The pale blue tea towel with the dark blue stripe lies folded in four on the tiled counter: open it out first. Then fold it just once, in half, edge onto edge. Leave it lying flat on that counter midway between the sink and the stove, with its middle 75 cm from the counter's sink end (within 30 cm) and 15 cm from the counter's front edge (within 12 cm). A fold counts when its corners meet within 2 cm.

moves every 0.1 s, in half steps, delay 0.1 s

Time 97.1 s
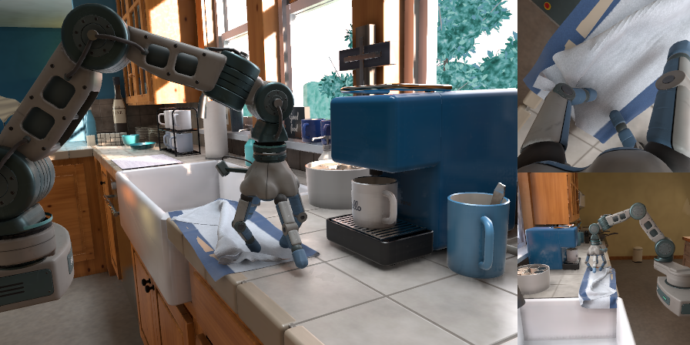C510 R504567442496600507592501540038t500471657i624500638m500528657r376500638e441476424

R544506454500496498500t500499500m500503501e528522484
R540506450498496500500e524522484
R536506446
R532506442500498500500
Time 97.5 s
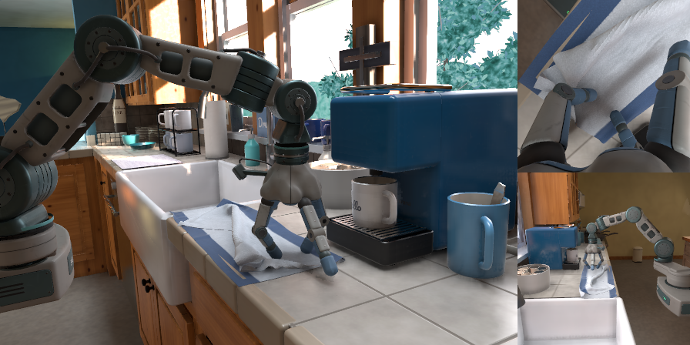C510 R513567431496600506590500544039t500471657i624500638m500529657r376500638e448481420

R532506440
R532506440
R532504442
R530506444498498500500
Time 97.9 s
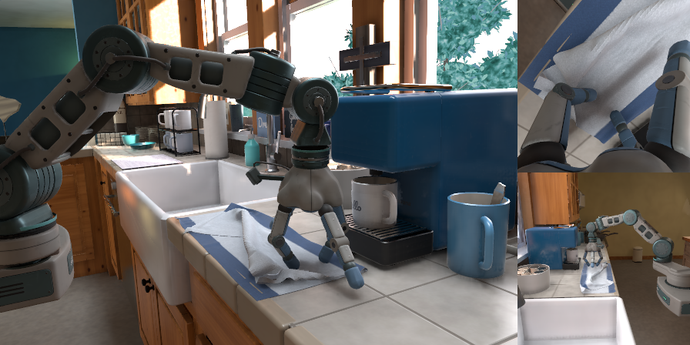C510 R519567421497600507590500544040t500471657i624500638m500529657r376500638e452485416

R526506450t500499501
R522506460
R514506476t500498501
Rm500502502
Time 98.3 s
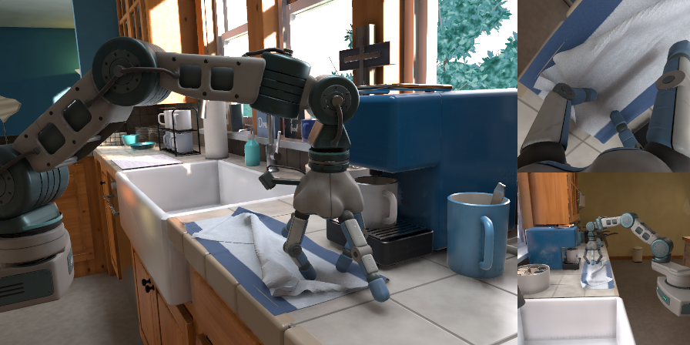C510 R525567411497600506589500545040t500471657i624500638m500530657r376500638e456489412

hold
R500506498
R498502498500500500500t500500501m500500501
R498484500t500504499i499500501m500494498r501500501
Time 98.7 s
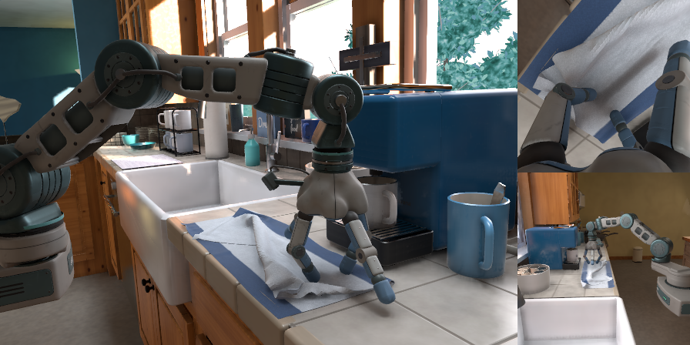C510 R525567410497600506589500545040t500470658i624500638m500529658r376500638e457490412

R492462504t500505498i496500504m500492497r504500504
R478440522498504500500t500505498i494500506m500492497r506500505
R458430540498512498500t500500501i501500499m500502501r499500499
R436438562496518498500e430440524
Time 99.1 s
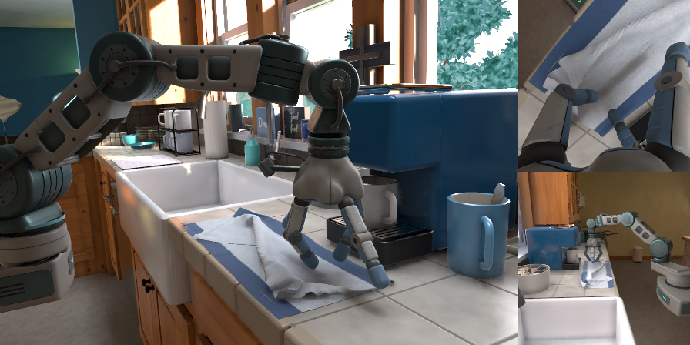C510 R523560411497600506590500544029t500475656i621500641m500523656r379500641e454486413

R420452578494524500500e418442530
R414462586494528500500r498500498
R414468590496528500500
R414478592496530500500
